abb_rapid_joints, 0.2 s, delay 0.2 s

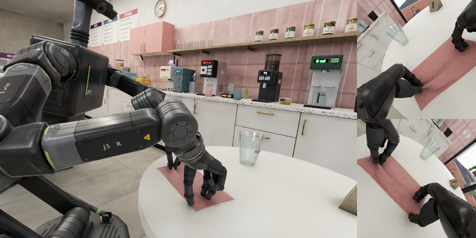R joints 30 58 -14 96 78 -70 -28, 504 -376 16, 0 0 -100, 78 63 0, 36, tips 15 21 125, 24 72 126, 6 72 126, -10 40 65, -21 39 60. L joints 78 -20 -87 72 36 -102 107, 441 -205 16, -5 -5 -100, -95 -32 6, 0, tips 15 -40 126, 24 -50 126, 7 -51 126, -11 -43 56, -22 -42 51. Torso joints 191. Camera 425 -795 279, 4 98 -18, 100 -3 7
T_ROB_R: MoveAbsJ [30.4,58.0,-13.7,95.9,77.6,-69.6,-27.7], vmax, fine, tool0;
T_ROB_R: g_MoveTo 36.3;
T_ROB_R: Set_thumb [15.2,21.0,124.7];
T_ROB_R: Set_index [23.6,72.4,125.8];
T_ROB_R: Set_middle [6.4,72.3,125.8];
T_ROB_R: Set_ring [-9.6,39.7,65.5];
T_ROB_R: Set_little [-21.4,39.2,59.7];
T_ROB_L: MoveAbsJ [78.1,-20.2,-87.4,72.5,35.9,-102.3,106.5], vmax, fine, tool0;
T_ROB_L: g_MoveTo 0.0;
T_ROB_L: Set_thumb [14.5,-39.9,126.0];
T_ROB_L: Set_index [24.1,-49.8,125.6];
T_ROB_L: Set_middle [6.8,-51.3,126.2];
T_ROB_L: Set_ring [-10.6,-43.3,55.6];
T_ROB_L: Set_little [-22.1,-41.9,50.6];
Set_torso [190.7];

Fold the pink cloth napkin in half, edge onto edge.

T_ROB_R: MoveAbsJ [32.0,57.0,-14.8,95.2,76.7,-70.1,-27.4], vmax, fine, tool0;
T_ROB_R: g_MoveTo 19.8;
T_ROB_R: Set_thumb [15.4,33.5,122.7];
T_ROB_R: Set_index [23.5,64.3,124.7];
T_ROB_R: Set_middle [6.4,63.1,124.5];
T_ROB_R: Set_ring [-9.6,40.8,63.5];
T_ROB_R: Set_little [-21.4,39.2,57.7];
T_ROB_L: Set_thumb [16.7,-60.8,118.9];
T_ROB_L: Set_index [21.5,-41.5,122.5];
T_ROB_L: Set_middle [5.7,-43.0,121.6];
T_ROB_L: Set_ring [-10.8,-43.6,55.5];
T_ROB_L: Set_little [-21.6,-41.6,50.7];
